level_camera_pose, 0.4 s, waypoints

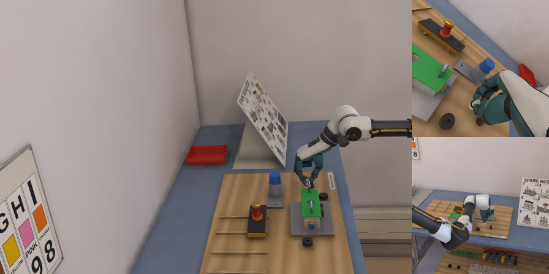R 240 714 1279, -7 100 1, -99 -7 16, 2, tips 15 39 123, 24 59 125, 6 54 123, -10 40 63, -21 39 56. Base. Camera 776, -4 39 92, 99 12 0
R560678570493600501401493516002t500500500i500500500m500500500r500500500l500500500 B500500500

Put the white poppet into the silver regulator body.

R560658560494600500401494516000t501510496i498491497m500498499r500500496l500501497
